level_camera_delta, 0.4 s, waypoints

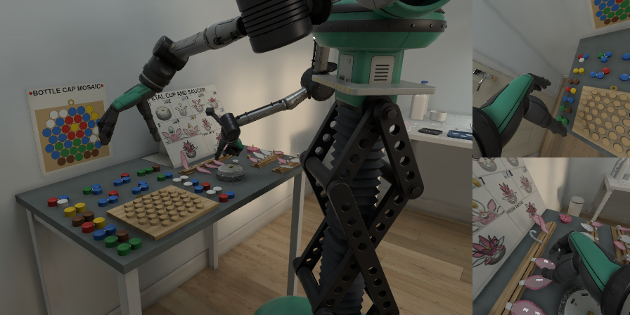R -54 432 1288, -43 85 30, 57 -1 82, 21, tips 15 22 125, 15 72 126, 6 44 74, -10 41 66, -21 39 59. L -250 230 814, 0 100 0, 99 0 11, 96, tips 15 12 123, 21 -106 124, 4 -106 125, -13 -107 122, -28 -104 102. Base. Camera 476, 0 32 95, 100 -1 0

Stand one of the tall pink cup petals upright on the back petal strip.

R491524506501500501501t500500500i500499500m500500499r500500499l500500500 L500500500 B500500500
